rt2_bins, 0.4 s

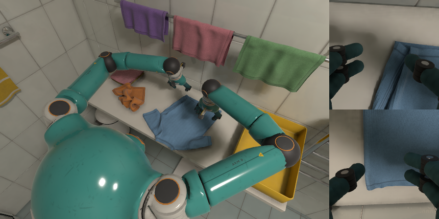R 515 -141 931, 21 1 -98, -6 100 0, 47, tips 0 -32 146, 12 31 147, -12 32 147. L 589 60 946, 42 3 -91, 7 -100 0, 49, tips 0 34 145, 12 -33 146, -12 -32 146. Base. Camera -22 -296 1667, 48 37 -79, 59 -81 -2

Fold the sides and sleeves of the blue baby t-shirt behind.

0 158 122 117 130 122 128 186 128 130 128 128 125 128 128 124 128 128 128 128 128 128 128 154 128 128 128 128 128 128 128 128 128 128 128 128
